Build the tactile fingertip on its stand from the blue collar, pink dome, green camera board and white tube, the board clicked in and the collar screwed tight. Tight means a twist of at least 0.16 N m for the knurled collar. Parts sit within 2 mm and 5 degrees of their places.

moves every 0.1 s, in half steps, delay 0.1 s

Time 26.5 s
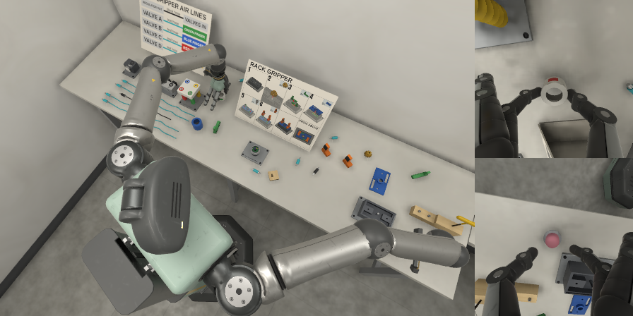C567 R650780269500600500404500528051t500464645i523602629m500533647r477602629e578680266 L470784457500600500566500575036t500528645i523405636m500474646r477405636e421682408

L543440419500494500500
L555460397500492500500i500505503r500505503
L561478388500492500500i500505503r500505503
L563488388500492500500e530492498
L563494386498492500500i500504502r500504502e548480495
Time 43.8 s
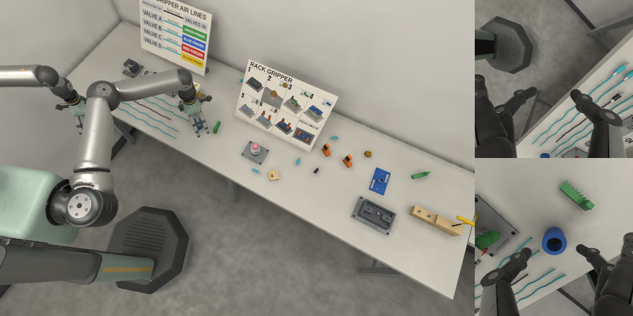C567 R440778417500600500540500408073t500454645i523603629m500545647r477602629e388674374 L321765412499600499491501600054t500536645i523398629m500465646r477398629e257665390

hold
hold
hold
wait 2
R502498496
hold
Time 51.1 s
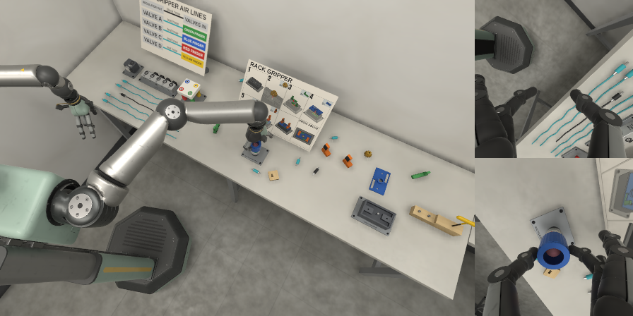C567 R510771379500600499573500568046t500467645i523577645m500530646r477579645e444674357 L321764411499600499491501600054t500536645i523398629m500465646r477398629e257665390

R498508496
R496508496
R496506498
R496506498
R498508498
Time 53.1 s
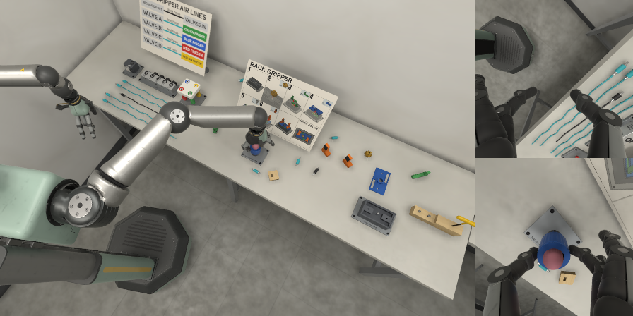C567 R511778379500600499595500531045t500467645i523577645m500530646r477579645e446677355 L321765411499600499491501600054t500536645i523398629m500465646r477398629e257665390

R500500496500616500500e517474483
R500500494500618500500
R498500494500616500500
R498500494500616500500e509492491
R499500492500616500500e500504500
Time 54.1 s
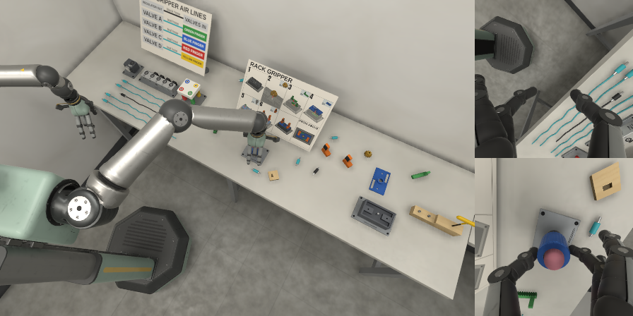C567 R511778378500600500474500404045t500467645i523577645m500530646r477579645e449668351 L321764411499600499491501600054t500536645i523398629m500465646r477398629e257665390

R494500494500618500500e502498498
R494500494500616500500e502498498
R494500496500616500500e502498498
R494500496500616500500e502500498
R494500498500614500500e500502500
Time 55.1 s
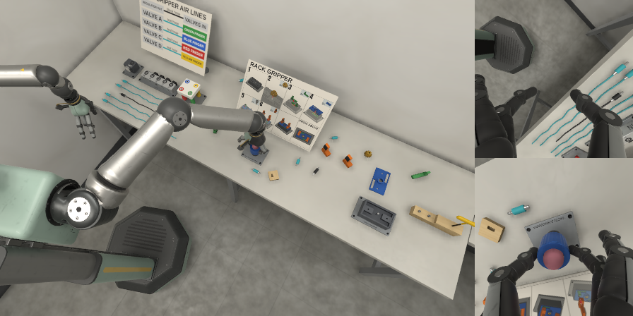C567 R510778378501600500435501576045t500467645i523577645m500530646r477579645e449664350 L321764411499600499491501600054t500536645i523398629m500465646r477398629e257665390

R496498498500566500500
R496500498500538500500
hold
hold
R498496498500500500500
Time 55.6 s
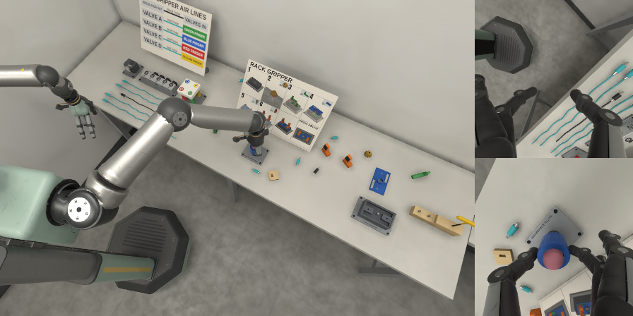C567 R510778378500600500471500596045t500467645i523577645m500530646r477579645e449664350 L321764411499600499491501600054t500536645i523398629m500465646r477398629e257665390

hold
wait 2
R496498498500496500500t500513497m500481495r500499500
R496500498500492500500t500505499m500492498e498514506
R496500496500482500500t500499500m500500501r500501500e493522512
R496500496500468500500m500501500r500501500
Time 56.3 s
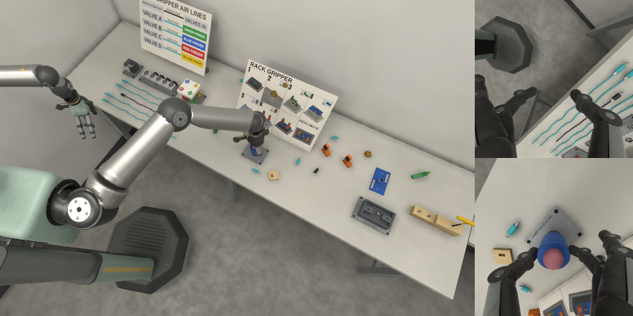C567 R510778378500600500469500595046t500467645i523577645m500531646r477577645e449665350 L321764411499600499491501600054t500536645i523398629m500465646r477398629e257665390

R496500496500444500500t500499500
R500496498500418500500t500499500m500500499
R500496498500400500500t500497500i500503499m500502500r500503499
R500498498500394500500t500496500m500504500
R498498498500392500500m500503500r500502499
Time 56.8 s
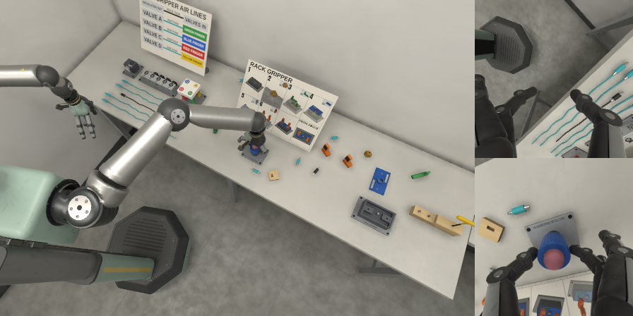C567 R510779378500600500420500561050t500465645i523578645m500533647r477579645e447671354 L321764411499600499491501600054t500536645i523398629m500465646r477398629e257665390

R498496498500392500500t500499500i500508496r500507496
R498496498500392500500i500515491r500514491
R498498498500392500500i500516490r500516489
R498498500500390500500i500514490
R498498500500392500500i500509493r500509493
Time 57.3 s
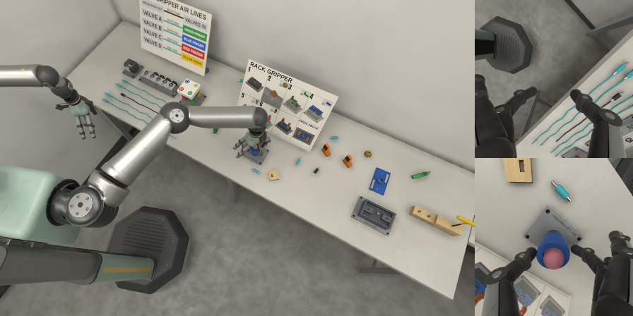C567 R511779378500600500407500464056t500462645i523592637m500536647r477593637e445679356 L321764411499600499491501600054t500536645i523398629m500465646r477398629e257665390

R496498498500394500500i500506495r500506495e502512500
R496498498500392500500i500504497e504500498
R496496498502390500500r500502498e504500500
R498496496502390500500e504504496
R498496498500392500500e504504496
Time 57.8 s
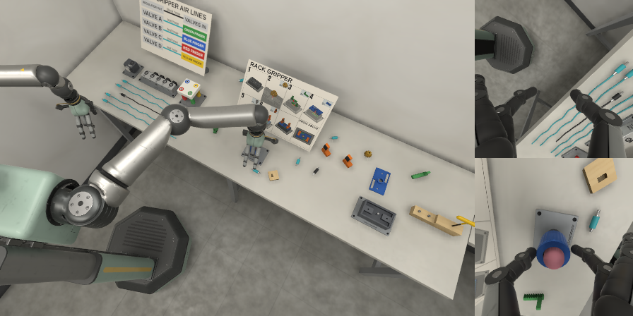C567 R511779378500600500483500401056t500463645i523602629m500536647r477602630e445682356 L321765411499600499491501600054t500536645i523398629m500465646r477398629e257665390

R498496498500392498500e500504500
R496498498500390498500e498504502
R496498498500390500500e506502498
R496500498500392500500e504506498
R498496498500392500500e504506498
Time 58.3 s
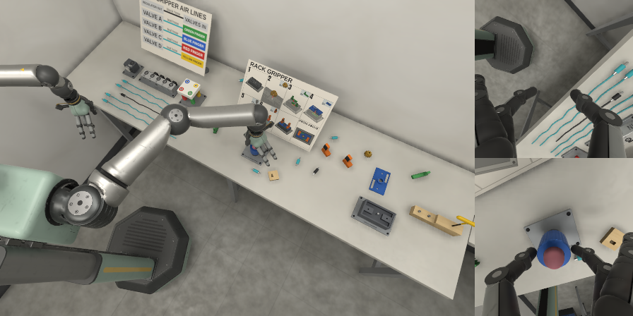C567 R511779378500600500575500434056t500463645i523603629m500536647r477602629e444683357 L321765411499600499491501600054t500536645i523398629m500465646r477398629e257665390

R496496498500390500500e504500498
R496498496500392500500e504502498
R496496498500390500500e504506500
R496496498500396500500e502504496
R498496498500414500500e506500496
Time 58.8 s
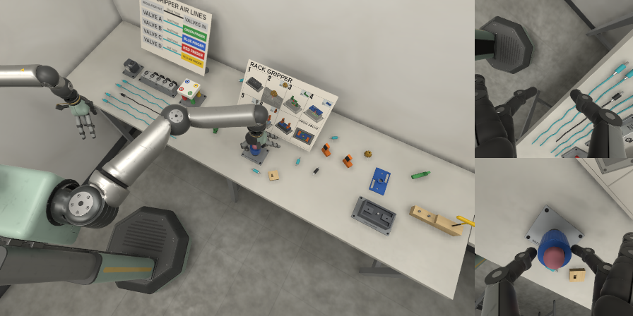C567 R511779378500600500595500530056t500463645i523602629m500536647r477602629e444683357 L321765411499600499491501600054t500536645i523398629m500465646r477398629e257665390

R498498498500436500500e506498494
R498498498500464500500
hold
hold
hold
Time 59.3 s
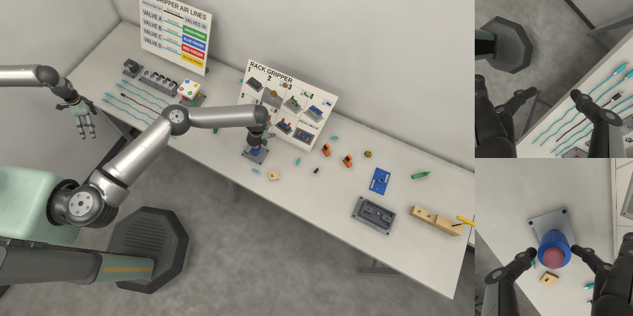C567 R511779378500600499569501572056t500463645i523602629m500536647r477602629e445683356 L321764411499600499491501600054t500536645i523398629m500465646r477398629e257665390

R496498498500502500500t500503500m500496500
R496498498500506500500t500505500m500495500
R496496498500508500500m500495500
R496496498500514500500t500505500m500501500
R498496496500534498500t500504500m500501500
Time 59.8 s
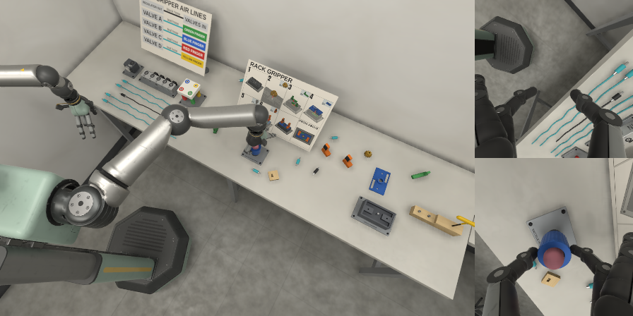C567 R511779378500600499573501569050t500466645i523602629m500534647r477602629e445682356 L321764412499600499491501600054t500536645i523398629m500465646r477398629e257665390

R498496496502556498500t500503500m500494499
R496498500502582500500t500508499i500496504m500485497r500496503
R496498500500602500500t500513497i500494505m500477494r500494505
R498498498500610500500t500513497i500494505m500478494r500494505e513470487
R498498498500612500500t500515496i500494505m500477494r500494505
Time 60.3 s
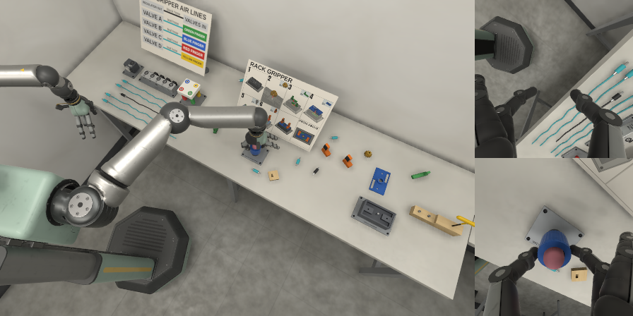C567 R511779378500600500600500505046t500468645i523599633m500531646r477598632e445678356 L321764411499600499491501600054t500536645i523398629m500465646r477398629e257665390

R496496498500612500500i500494505m500478494r500494505
R496496498500612500500i500493505r500493505
R496498498500610500500r500493504
R496498498500610498500r500493504e504488494
R496496496500612498500i500496503r500493504e500498500
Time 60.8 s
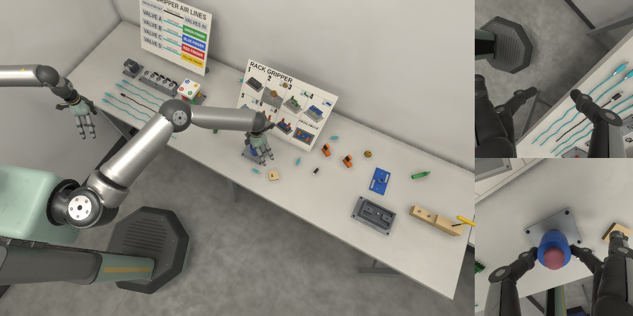C567 R511779378499600500554500416045t500468645i523590639m500531646r477589639e448670352 L321764412499600499491501600054t500536645i523398629m500465646r477398629e257665390

R496496496500614500500i500495503r500493504e502506500
R498498498500612500500i500496502r500493504e504506498
R496498496500610500500i500499500r500494503e502500498
R496496496500612500500i500499501e502502498
R496498496500612500500i500496502r500497501e504506498
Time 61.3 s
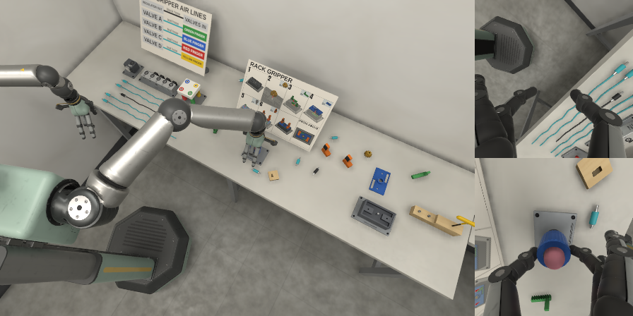C567 R511779378500600500453500412045t500467645i523585642m500530646r477580644e448669352 L321764411499600499491501600054t500536645i523398629m500465646r477398629e257665390

R496498498500610500500i500497502m500480495e502508500
R496496496500614500500i500501499e502508500
R496496496500614500500i500500499e502508500
R496498496500612500500e504506498
R496498496500610500500i500498501e504506498
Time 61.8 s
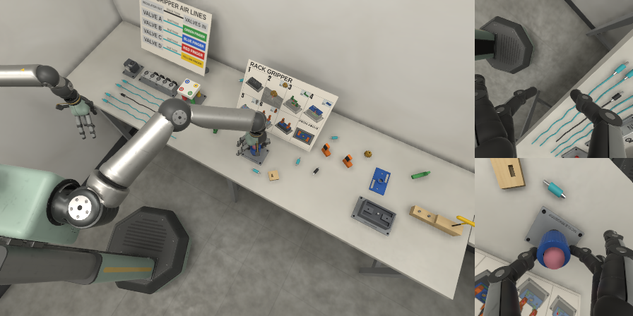C567 R511779378500600500400500498045t500468645i523583643m500531646r477577645e448669352 L321765412499600499491501600054t500536645i523398629m500465646r477398629e257665390

R496496496500612500500i500495502e504506498
R496498496500612500500e504508498
R496498496500610500500e504502496
R496496496500590500500
R496498496502566500500
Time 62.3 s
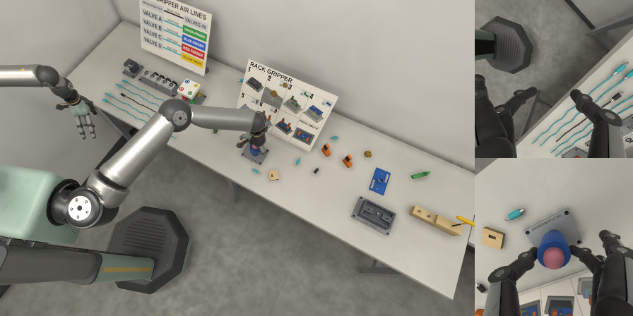C567 R511779378500600499446501584045t500468645i523578645m500531646r477577645e448668352 L321765412499600499491501600054t500536645i523398629m500465646r477398629e257665390

R496498496500534500500
R494496498500512500500
hold
R494498498500498500500
R496496498500500500500
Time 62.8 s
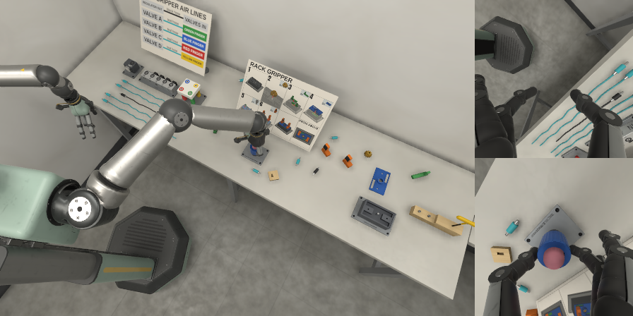C567 R511779378500600500467500594045t500468645i523578645m500531646r477577645e449666350 L321764412499600499491501600054t500536645i523398629m500465646r477398629e257665390

hold
hold
hold
R496496498500500500500
hold
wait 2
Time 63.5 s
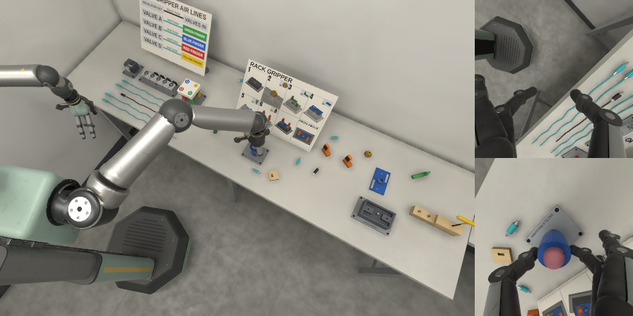C567 R511779378500600500469500595045t500468645i523578645m500531647r477577645e449666350 L321764411499600499491501600054t500536645i523398629m500465646r477398629e257665390

Rt500514497
R496496498500494500500t500507499m500490498
R494498498500488500500t500499500m500500501
R494498498500480498500m500501500
R496498498500468498500e493522512
R498498498500442500500t500499500m500500499
